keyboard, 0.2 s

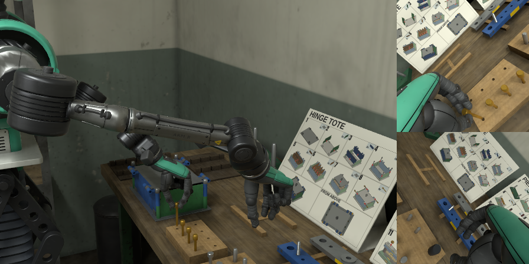R 127 460 873, 0 100 0, 65 0 76, 32, tips 15 23 125, 24 70 125, 7 70 125, -10 40 66, -21 38 59. L -60 564 1148, 0 100 0, -97 0 -25, 5, tips 15 -36 124, 24 -56 125, 7 -57 125, -10 -40 61, -21 -40 55. Base. Camera 664, 0 31 95, 100 0 0

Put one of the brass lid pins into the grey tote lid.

R> x1 L> r17 w1 x5 thumb 0 -1 0 middle -1 1 -1 ring 0 0 -3 little 0 0 -1
